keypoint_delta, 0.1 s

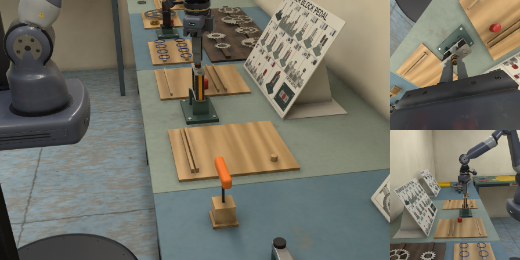R 0 440 1236, 0 100 0, 25 0 97, 13. Base. Camera 1456, -1 47 88, 100 2 0

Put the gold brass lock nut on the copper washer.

R499503499491501509509501491 B500500500
